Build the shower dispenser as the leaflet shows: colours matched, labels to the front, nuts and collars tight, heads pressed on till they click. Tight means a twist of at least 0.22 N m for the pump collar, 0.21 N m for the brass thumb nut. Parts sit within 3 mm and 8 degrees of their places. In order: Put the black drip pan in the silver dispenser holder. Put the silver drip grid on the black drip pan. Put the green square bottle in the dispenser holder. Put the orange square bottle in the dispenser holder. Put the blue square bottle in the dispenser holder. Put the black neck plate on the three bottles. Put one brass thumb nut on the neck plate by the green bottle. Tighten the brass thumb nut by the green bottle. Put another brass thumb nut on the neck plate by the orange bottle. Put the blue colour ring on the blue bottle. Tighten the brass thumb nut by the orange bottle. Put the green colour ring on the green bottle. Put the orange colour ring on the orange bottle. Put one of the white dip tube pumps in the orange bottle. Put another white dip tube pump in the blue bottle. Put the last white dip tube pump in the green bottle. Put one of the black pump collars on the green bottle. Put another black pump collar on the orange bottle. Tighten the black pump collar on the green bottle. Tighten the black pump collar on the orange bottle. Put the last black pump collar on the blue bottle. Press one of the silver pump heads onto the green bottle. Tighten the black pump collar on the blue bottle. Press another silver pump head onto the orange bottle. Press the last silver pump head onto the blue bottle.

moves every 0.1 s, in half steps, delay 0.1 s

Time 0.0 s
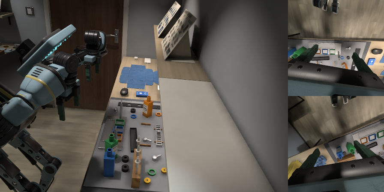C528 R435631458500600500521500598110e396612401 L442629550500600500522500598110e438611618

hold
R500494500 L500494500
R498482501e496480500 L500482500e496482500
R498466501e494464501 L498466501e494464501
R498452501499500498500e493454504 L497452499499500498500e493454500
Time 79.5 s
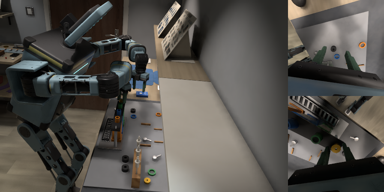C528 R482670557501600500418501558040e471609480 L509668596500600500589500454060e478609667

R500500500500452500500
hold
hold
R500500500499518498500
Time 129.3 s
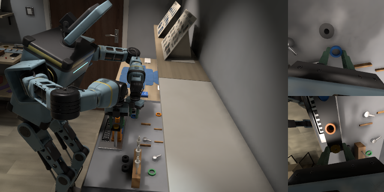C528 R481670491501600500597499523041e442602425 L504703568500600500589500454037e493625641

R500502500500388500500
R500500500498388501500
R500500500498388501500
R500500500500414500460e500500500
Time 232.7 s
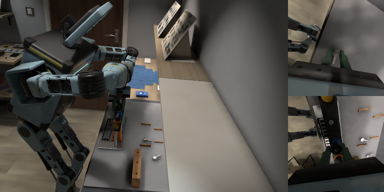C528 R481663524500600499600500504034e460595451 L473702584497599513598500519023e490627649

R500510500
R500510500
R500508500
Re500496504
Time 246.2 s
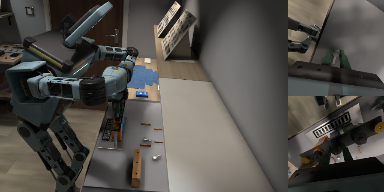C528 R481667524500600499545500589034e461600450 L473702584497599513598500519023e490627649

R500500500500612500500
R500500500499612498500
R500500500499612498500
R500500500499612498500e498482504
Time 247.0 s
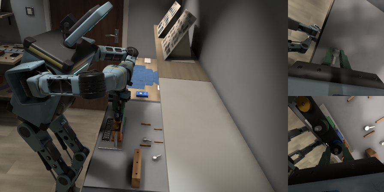C528 R481667524500600500582500442034e460593452 L473702584497599513598500519023e490627649

R499500498499612498500e496478509
R499500498499612498500
R499500498500612500500
R499498498498612501500e496474512
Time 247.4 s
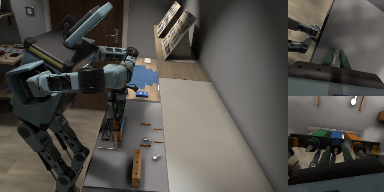C528 R481667524501600500510500400034e459590453 L473702584497599513598500519023e490627649

R499498498498612501500
R500498500498606501500
R500498500498576501500
R499498498498544501500
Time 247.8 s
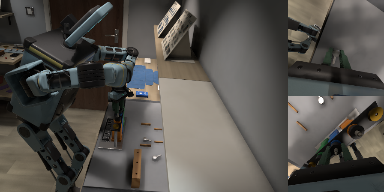C528 R481667524501600500436501424034e458585455 L473702584497599513598500519023e490627649

R499498498498530501500
R499498498498526501500
R498498501498526501500
R497498499498526501500
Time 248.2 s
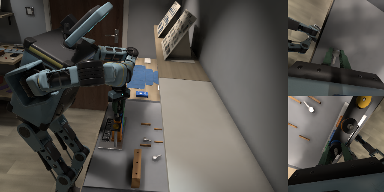C528 R481667524501600500420501441034e458584455 L473702584497599513598500519023e490627649

R497498499498526501500
R497498499498526501500
R500498500500520500500
R500500500500490500500
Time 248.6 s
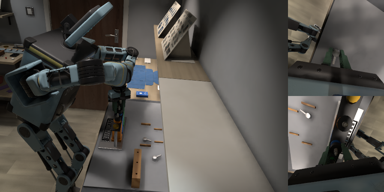C528 R481667524501600499410501456034e458583456 L473702584497599513598500519023e490627649

hold
hold
hold
hold
R500500500500510500500
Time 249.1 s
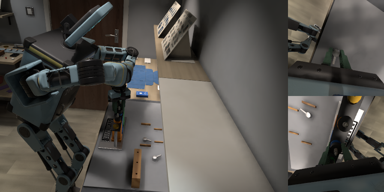C528 R481667524501600499413501451034e458584456 L473702584497599513598500519023e490627649

R500500500500518500500
R500500500500512500500
hold
hold
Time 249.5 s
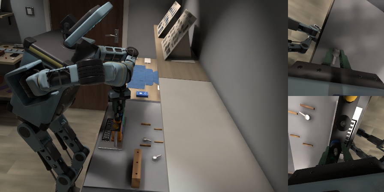C528 R481667524501600499410501457034e458583456 L473702584497599513598500519023e490627649

R500500500500504500514
R500500500500502500513
R500500500500502500500
hold
R500488500 L500490500
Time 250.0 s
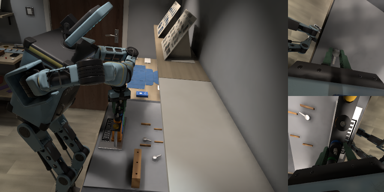C528 R481667524501600499409501458047e458583456 L473702584497599513598500519023e490627649

R500468500500498500500 L501470497
R500450500 L504450491497508499500
R502440499500498500500 L509436480496518498500
R509448492500492500500 L514428473496530498500
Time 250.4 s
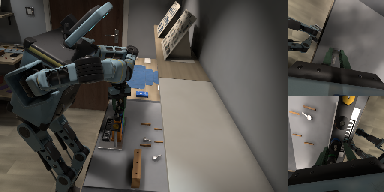C528 R481659524501600499410501457047e455579455 L474694582498599512599500515023e490622649

R521470485500482500500 L516424469497542499500
R532494475500472500500 L515424472497552499500e509448480
R543514466500464500500 L514426477497558499500e504448488
R549532458500456500500 L510430475497560499500e503454486
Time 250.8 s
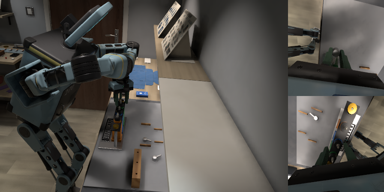C528 R487654520501600500418501443047e455582451 L477677576503600509598499481023e492611645

R550546452498450501500 L508436467499560498500
R551554449500450500500 L509442457499560498500
R547560447500450500500 L511448449499562498500
R546562445500450500500 L513454442501562497500
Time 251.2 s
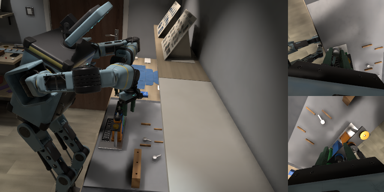C528 R498664509500600500444500417047e456592445 L478663568507600506579498439023e494603638

R544562446499450498500 L515462437502560496500
R543562445499450498503e499538484 L514466435502562496500
R543560445500448500500 L511468434502564496500
R547556447500448500497 L510478440502560496500
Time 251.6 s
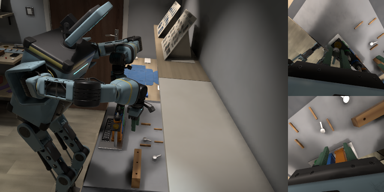C528 R507678497500600500480500402050e457602442 L481655554511599504542499409023e497599624

R551552445500450500500 L508490448502556496500
R558542442499450498500 L506498461502546496500e503494467
R561536443499448498500 L505504474501534497500
R559530447500452500500 L502506485501520497500
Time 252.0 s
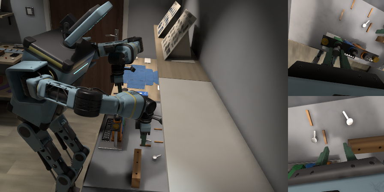C528 R519689484500600500519500402046e458612443 L483653543515599501504501400023e497599616

R557522451502458499500 L500502493500508500500
R545518458500464500500
R531512471499474498500 L500500500
R519506486499484498500
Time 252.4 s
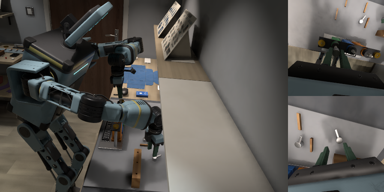C528 R530694474499600500547500412046e461618447 L483653542515599500498501400023e498599615

R507502493
R502500499
hold
hold
